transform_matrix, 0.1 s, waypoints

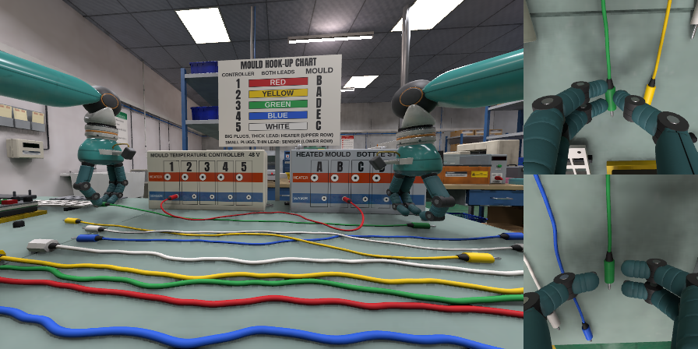R 550 -286 21, -1 -7 -100, 100 -3 0, 20, tips 0 -20 130, 12 18 130, -12 18 131. L 583 425 44, 0 5 -100, -99 10 0, 4, tips 0 11 145, 12 -11 146, -12 -10 147. Base. Camera 183 6 126, 100 6 -5, 6 -100 0
right matrix: 0.031 1.000 -0.006 0.550 0.997 -0.031 -0.066 -0.286 -0.066 -0.004 -0.998 0.021; gripper: 0.020; thumb: 0.000 -0.020 0.130; index: 0.012 0.018 0.130; middle: -0.012 0.018 0.131
left matrix: -0.102 -0.995 0.005 0.583 -0.994 0.102 0.049 0.425 -0.049 0.000 -0.999 0.044; gripper: 0.004; thumb: 0.000 0.011 0.145; index: 0.012 -0.011 0.146; middle: -0.012 -0.010 0.147
base: 0.000 0.000 0.000

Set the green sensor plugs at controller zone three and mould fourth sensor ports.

right matrix: 0.032 0.999 -0.005 0.551 0.998 -0.032 -0.058 -0.287 -0.058 -0.004 -0.998 0.011; gripper: 0.021; index: 0.012 0.018 0.131
left matrix: -0.109 -0.994 0.002 0.583 -0.993 0.109 0.054 0.425 -0.054 0.004 -0.999 0.043; gripper: 0.000; thumb: 0.000 0.004 0.142; index: 0.012 -0.004 0.143; middle: -0.012 -0.005 0.145
